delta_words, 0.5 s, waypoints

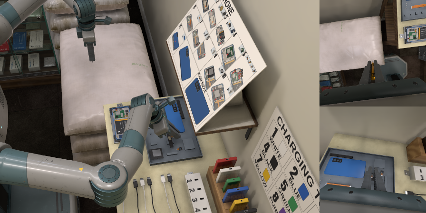R 123 1170 778, 53 84 11, 20 0 -98, 9. L -246 1079 1111, 0 100 0, 22 0 -98, 10. Base. Camera 1219, 4 79 62, 100 -5 0

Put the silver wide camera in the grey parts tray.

R right 22 down 27 near 15 tipaway 0 close 3 L right 0 close 10 B500500500
